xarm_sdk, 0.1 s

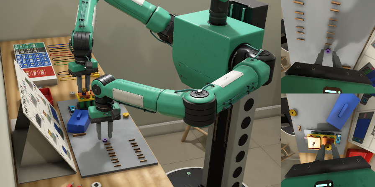R 539 -250 963, 0 0 -100, 100 -6 0, 23. L 592 -3 886, 0 0 -100, 95 -31 0, 28. Camera 1294 1138 1767, -53 -71 -46, -81 59 3
right.set_servo_cartesian([539.1, -250.2, 963.0, 179.9, 0.1, 86.3])
right.set_gripper_position(174)
left.set_servo_cartesian([592.1, -3.3, 886.1, -179.9, 0.0, 72.1])
left.set_gripper_position(217)

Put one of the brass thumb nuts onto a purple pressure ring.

right.set_servo_cartesian([539.5, -250.4, 962.8, 179.9, 0.1, 85.3])
right.set_gripper_position(137)
left.set_servo_cartesian([592.2, -3.5, 886.1, -179.9, 0.0, 72.1])
